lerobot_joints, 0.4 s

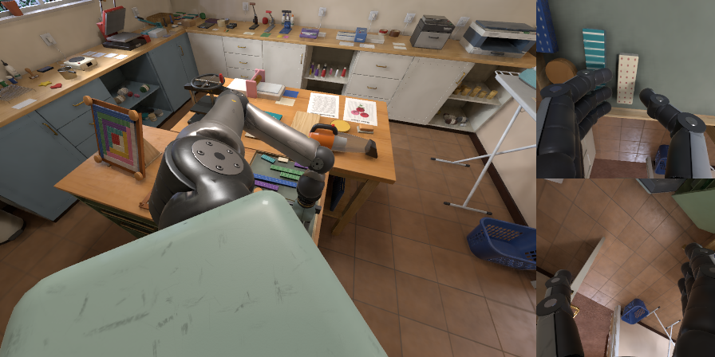R joints -3 135 20 123 -72 44 50, 391 -358 442, 0 0 -100, 0 100 0, 126, tips 0 -75 145, 23 74 147, 0 74 147, -23 74 147. L joints 55 67 -83 126 -76 -23 11, 331 293 57, -3 -3 -100, 69 72 -4, 32, tips 0 26 145, 23 -24 147, 0 -24 147, -23 -24 147. Torso joints 866. Base. Head 64 52. Camera 85 67 727, 27 55 -79, 90 -44 0
{"right_j1.pos": -3.1, "right_j2.pos": 134.7, "right_j3.pos": 20.2, "right_j4.pos": 123.2, "right_j5.pos": -72.0, "right_j6.pos": 44.0, "right_j7.pos": 50.1, "right_grip.pos": 100, "right_thumb_x.pos": 0.0, "right_thumb_y.pos": -75.3, "right_thumb_z.pos": 145.1, "right_index_x.pos": 23.0, "right_index_y.pos": 73.6, "right_index_z.pos": 146.7, "right_middle_x.pos": 0.0, "right_middle_y.pos": 73.6, "right_middle_z.pos": 146.7, "right_ring_x.pos": -23.0, "right_ring_y.pos": 73.6, "right_ring_z.pos": 146.7, "left_j1.pos": 55.0, "left_j2.pos": 67.1, "left_j3.pos": -82.6, "left_j4.pos": 126.2, "left_j5.pos": -76.4, "left_j6.pos": -23.1, "left_j7.pos": 11.1, "left_grip.pos": 25, "left_thumb_x.pos": 0.0, "left_thumb_y.pos": 25.8, "left_thumb_z.pos": 145.3, "left_index_x.pos": 23.0, "left_index_y.pos": -23.9, "left_index_z.pos": 146.7, "left_middle_x.pos": 0.0, "left_middle_y.pos": -23.9, "left_middle_z.pos": 146.6, "left_ring_x.pos": -23.0, "left_ring_y.pos": -24.5, "left_ring_z.pos": 146.7, "t1.pos": 866.3, "forward.pos": 0.0, "left.pos": 0.0, "turn_left.pos": 0.0, "pan.pos": 63.8, "tilt.pos": 51.9}

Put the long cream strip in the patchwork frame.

{"right_j1.pos": -3.1, "right_j2.pos": 134.7, "right_j3.pos": 20.2, "right_j4.pos": 123.2, "right_j5.pos": -72.0, "right_j6.pos": 44.0, "right_j7.pos": 50.1, "right_grip.pos": 100, "right_thumb_x.pos": 0.0, "right_thumb_y.pos": -75.3, "right_thumb_z.pos": 145.1, "right_index_x.pos": 23.0, "right_index_y.pos": 73.6, "right_index_z.pos": 146.8, "right_middle_x.pos": 0.0, "right_middle_y.pos": 73.6, "right_middle_z.pos": 146.8, "right_ring_x.pos": -23.0, "right_ring_y.pos": 73.6, "right_ring_z.pos": 146.8, "left_j1.pos": 52.2, "left_j2.pos": 65.8, "left_j3.pos": -83.7, "left_j4.pos": 122.8, "left_j5.pos": -72.8, "left_j6.pos": -25.5, "left_j7.pos": 7.8, "left_grip.pos": 25, "left_thumb_x.pos": 0.0, "left_thumb_y.pos": 25.7, "left_thumb_z.pos": 145.4, "left_index_x.pos": 23.0, "left_index_y.pos": -24.0, "left_index_z.pos": 146.7, "left_middle_x.pos": 0.0, "left_middle_y.pos": -23.8, "left_middle_z.pos": 146.6, "left_ring_x.pos": -23.0, "left_ring_y.pos": -24.6, "left_ring_z.pos": 146.7, "t1.pos": 866.3, "forward.pos": 0.0, "left.pos": 0.0, "turn_left.pos": 0.0, "pan.pos": 63.7, "tilt.pos": 51.9}
